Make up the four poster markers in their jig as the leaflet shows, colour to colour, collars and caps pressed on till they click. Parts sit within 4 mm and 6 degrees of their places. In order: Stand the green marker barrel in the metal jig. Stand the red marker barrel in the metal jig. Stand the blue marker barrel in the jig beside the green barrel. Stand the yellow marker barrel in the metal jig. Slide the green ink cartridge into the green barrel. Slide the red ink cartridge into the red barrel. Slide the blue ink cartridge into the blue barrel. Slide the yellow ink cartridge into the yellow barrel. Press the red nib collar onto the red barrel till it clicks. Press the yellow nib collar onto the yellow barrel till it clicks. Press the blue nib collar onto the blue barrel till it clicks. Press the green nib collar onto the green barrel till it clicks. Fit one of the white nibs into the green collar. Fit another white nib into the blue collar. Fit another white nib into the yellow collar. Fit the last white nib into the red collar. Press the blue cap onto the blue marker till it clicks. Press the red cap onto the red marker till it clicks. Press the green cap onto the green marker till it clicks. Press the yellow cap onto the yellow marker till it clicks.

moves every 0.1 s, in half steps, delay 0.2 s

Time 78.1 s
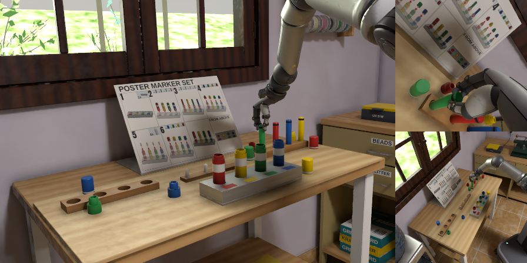C512 R550562552499600500453500588012t513526604i520550606m505550605r492534552e566466479

R501496498r500500498
R499488497
R499478497
R499464497t501516495r500501498
R500454496
R502442496
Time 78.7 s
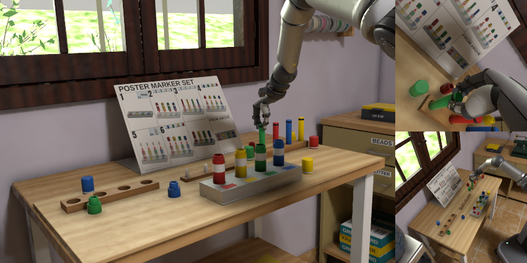C512 R550561552499600500453500588012t513526604i520550606m505550605r492534549e566466478

R502432496
R501418494r500501499
R498410486500498500500e473462457
R495408466500496500500
R493416444500494500500
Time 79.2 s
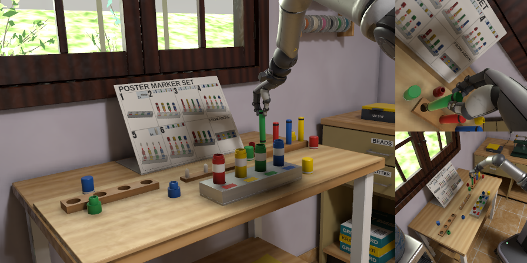C512 R550548551499600500453499588012t512526604i520550606m505550605r492535547e563459473

R488438424500494500500
R486462411500494500500
R483478403498494499500
R482486400498492499500e500452435
R483490399499492497500
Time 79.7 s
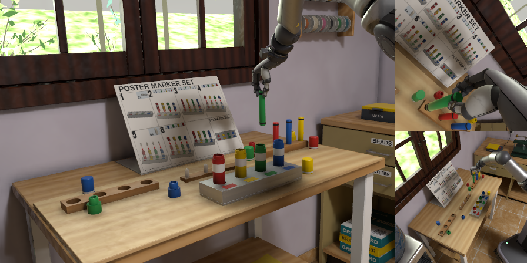C512 R548532540499600501449499586012t512526604i520550606m505550605r492536546e560446460

R484492397500492500500
R482492396500494500500
R481492398500494500500
R481492402498494499500
R481492407498494499500
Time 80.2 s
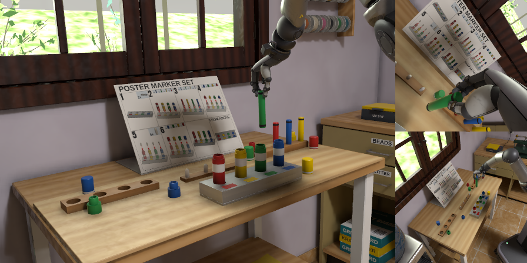C512 R544530518499600501445499583012t512526604i520550606m505550605r492536546e562436445

R484494415498494499500
R486496423
R488498433500496500500
R489502444
R492512460
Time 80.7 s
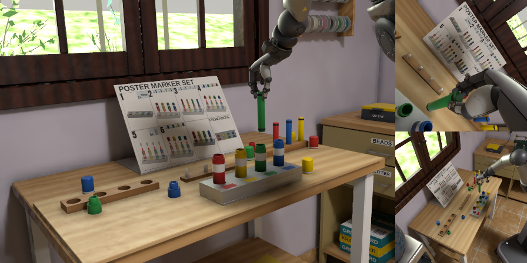C512 R541529499500600500442500581011t512526604i520550606m505550605r492536546e562432429

R495520475
R497522485
R499518493
R500510496
hold
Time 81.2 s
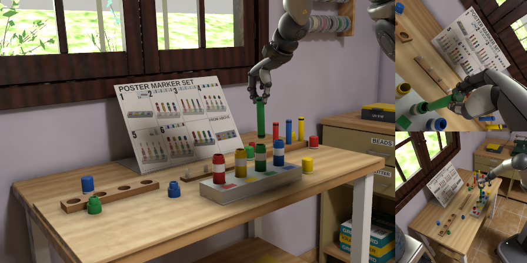C512 R539531491500600500441499581011t512526604i520550606m505550605r492536546e558434422

hold
hold
R501502498499500502500
R501506498500500504500
R501510498502500505500
R501512498
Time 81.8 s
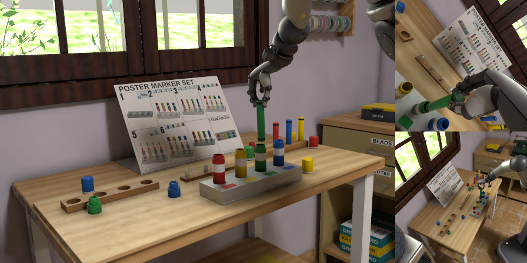C512 R539533490500600500441500580011t512526604i520550606m505550605r492536546e556435423

R501512498
R501512498
R501512498
R502514496i499490497m500493498
R500512496
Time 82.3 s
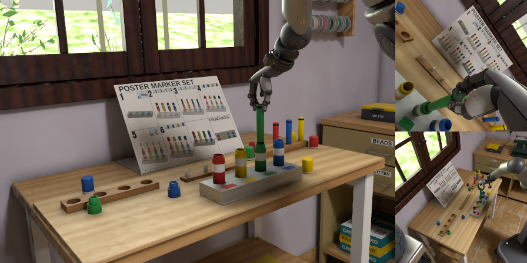C512 R539535490497600501441498580011t512526604i520550606m505550605r492536546e552438423

R499512497
R499512497
R501512498
R501512498t503517494m500493496
R501512498
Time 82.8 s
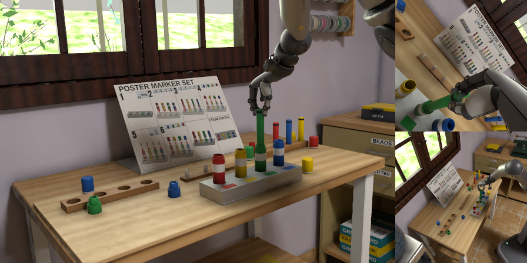C512 R539539490497600501441498580011t512526604i521549606m505550606r492536546e549441424

R501512498
R501512498
R499512497
R499510497
R501510498
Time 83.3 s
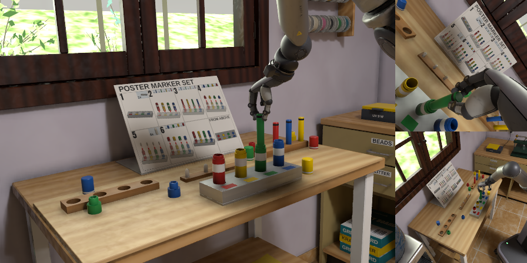C512 R539542490497600501441498580011t512526604i521550606m505550605r492536546e546443425

R501510498
R501510498
R499512497
R502512496t504516495i497490496
R501512498
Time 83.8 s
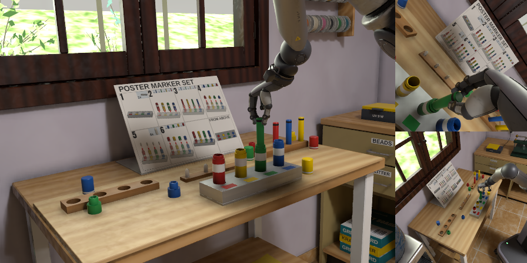C512 R539544490497600501441498580011t512526604i521550606m505550605r492536546e544446425

R501512498
R501510498
R501510498
R501512498
R501514498
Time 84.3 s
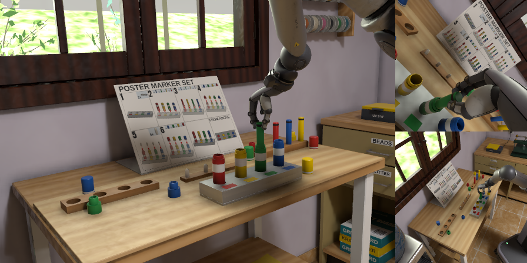C512 R539547490497600501441498580011t513526604i520550606m505550605r492536546e541449426

R501514498
R501512498
R502512496
R501512498e495508509
R501512498
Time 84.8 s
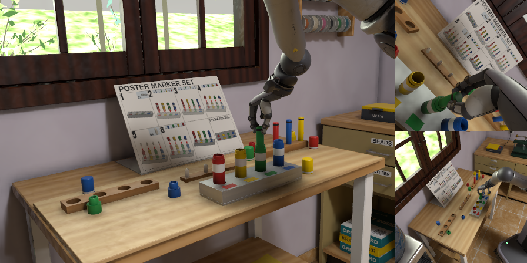C512 R539550490497600501441498580011t513526605i520550606m505550605r492536546e539452427

R503514499
R503514499
R501512498
R499512497
R501512498
